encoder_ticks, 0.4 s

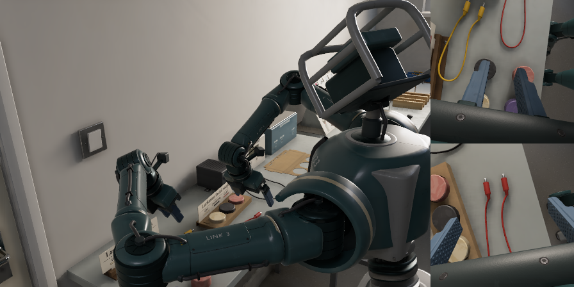R joints 111 16 -120 106 -77 93 -4, 390 -136 969, -4 -50 -87, -100 7 0, 110. L joints 88 53 -81 100 113 -77 -48, 461 158 1040, -3 -50 -86, -100 7 0, 32. Torso joints 406. Base. Camera -174 842 1604, 54 -75 -37, -82 -57 -4
3313,2226,688,3250,1171,3102,1999,110,3054,2655,1127,3190,3329,1171,1502,32,406,0,0,2048

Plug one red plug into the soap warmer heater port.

3313,2228,687,3251,1169,3101,1999,70,3054,2655,1127,3190,3329,1171,1502,32,406,0,0,2048
